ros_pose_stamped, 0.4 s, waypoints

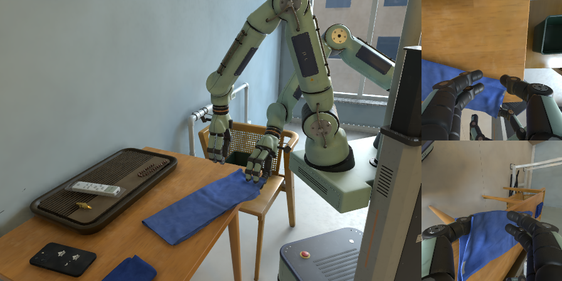R 104 433 783, -46 54 -71, -40 58 71, 60, tips 0 -42 177, 15 41 178, -15 41 178. L 233 524 840, 0 0 -100, 71 -71 0, 33, tips 0 29 176, 15 -27 178, -15 -27 178. Camera -782 873 1384, 87 -26 -41, -30 -95 -4
right_pose: {position: {x: 0.1036, y: 0.4333, z: 0.7831}, orientation: {x: 0.285, y: -0.878, z: -0.356, w: 0.144}}
right_gripper: {position: 0.0596}
right_thumb: {thumb_x: 0.0000, thumb_y: -0.0415, thumb_z: 0.1765}
right_index: {index_x: 0.0152, index_y: 0.0405, index_z: 0.1784}
right_middle: {middle_x: -0.0152, middle_y: 0.0405, middle_z: 0.1785}
left_pose: {position: {x: 0.2333, y: 0.5243, z: 0.8403}, orientation: {x: -0.924, y: -0.383, z: -0.001, w: 0.002}}
left_gripper: {position: 0.0334}
left_thumb: {thumb_x: 0.0000, thumb_y: 0.0285, thumb_z: 0.1763}
left_index: {index_x: 0.0152, index_y: -0.0274, index_z: 0.1782}
left_middle: {middle_x: -0.0152, middle_y: -0.0273, middle_z: 0.1783}

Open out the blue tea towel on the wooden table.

right_pose: {position: {x: 0.1065, y: 0.4285, z: 0.7810}, orientation: {x: 0.285, y: -0.878, z: -0.356, w: 0.144}}
right_gripper: {position: 0.0438}
right_thumb: {thumb_x: 0.0000, thumb_y: -0.0337, thumb_z: 0.1766}
right_index: {index_x: 0.0152, index_y: 0.0318, index_z: 0.1784}
right_middle: {middle_x: -0.0152, middle_y: 0.0310, middle_z: 0.1785}
left_pose: {position: {x: 0.2332, y: 0.5242, z: 0.8404}, orientation: {x: -0.924, y: -0.383, z: -0.001, w: 0.002}}
left_thumb: {thumb_x: 0.0000, thumb_y: 0.0292, thumb_z: 0.1766}
left_index: {index_x: 0.0152, index_y: -0.0277, index_z: 0.1779}
left_middle: {middle_x: -0.0152, middle_y: -0.0271, middle_z: 0.1783}
